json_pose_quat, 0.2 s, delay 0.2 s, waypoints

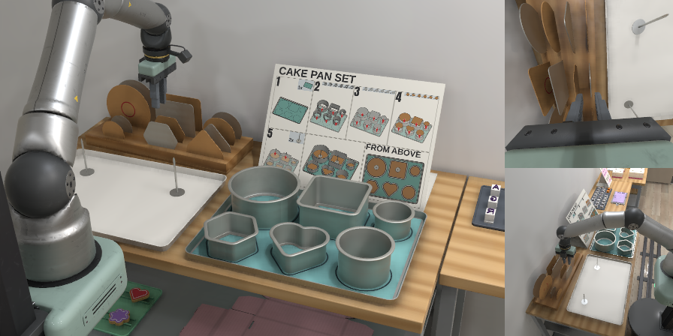R 679 126 1006, 0 7 -100, -100 5 0, 22. Base. Camera -776 -733 1736, 81 33 -49, 36 -93 -3
{"arm": {"position": [0.679, 0.126, 1.006], "rotation": [0.026, -0.688, 0.725, 0.025], "gripper": 0.022}, "base": [0.000, 0.000, 0.000]}

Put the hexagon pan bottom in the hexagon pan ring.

{"arm": {"position": [0.674, 0.106, 0.984], "rotation": [0.116, -0.676, 0.719, 0.111], "gripper": 0.021}, "base": [0.000, -0.001, 0.000]}
